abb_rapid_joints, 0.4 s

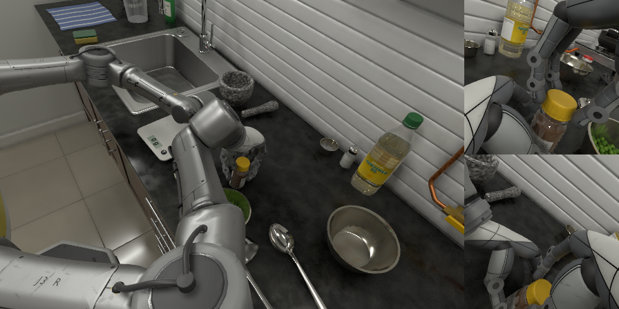R joints 97 71 -96 122 61 -59 80, 658 -207 105, 0 0 -100, 100 7 0, 34, tips 15 26 134, 25 73 135, 7 79 136, -12 70 131. L joints 76 25 -70 83 95 -28 48, 658 -210 41, -44 -68 -59, -84 55 0, 37, tips 14 -23 134, 25 -75 135, 7 -77 136, -11 -74 131. Torso joints 580. Camera 317 -550 666, 44 50 -75, 81 -58 9
T_ROB_R: MoveAbsJ [97.4,70.6,-96.5,122.0,61.2,-58.9,80.1], vmax, fine, tool0;
T_ROB_R: g_MoveTo 34.1;
T_ROB_R: Set_thumb [14.6,26.1,133.8];
T_ROB_R: Set_index [25.0,73.3,134.5];
T_ROB_R: Set_middle [6.9,79.4,135.8];
T_ROB_R: Set_ring [-11.7,70.4,131.1];
T_ROB_L: MoveAbsJ [75.8,24.9,-70.4,83.3,95.1,-28.1,47.9], vmax, fine, tool0;
T_ROB_L: g_MoveTo 36.8;
T_ROB_L: Set_thumb [14.1,-23.3,133.6];
T_ROB_L: Set_index [24.9,-75.4,135.3];
T_ROB_L: Set_middle [6.9,-77.2,135.5];
T_ROB_L: Set_ring [-11.5,-73.7,131.3];
Set_torso [580.0];

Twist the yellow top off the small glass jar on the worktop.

T_ROB_R: MoveAbsJ [101.9,59.4,-98.1,118.4,68.3,-86.6,121.0], vmax, fine, tool0;
T_ROB_R: g_MoveTo 53.8;
T_ROB_R: Set_thumb [13.5,16.4,133.7];
T_ROB_R: Set_index [23.9,87.8,134.8];
T_ROB_R: Set_middle [6.9,85.7,134.8];
T_ROB_R: Set_ring [-11.7,85.0,131.1];
T_ROB_L: MoveAbsJ [75.8,25.0,-70.3,83.3,95.1,-28.2,47.9], vmax, fine, tool0;
T_ROB_L: g_MoveTo 20.3;
T_ROB_L: Set_thumb [15.2,-40.9,130.0];
T_ROB_L: Set_index [23.9,-65.1,132.6];
T_ROB_L: Set_middle [5.9,-69.2,133.6];
T_ROB_L: Set_ring [-11.5,-71.6,131.2];
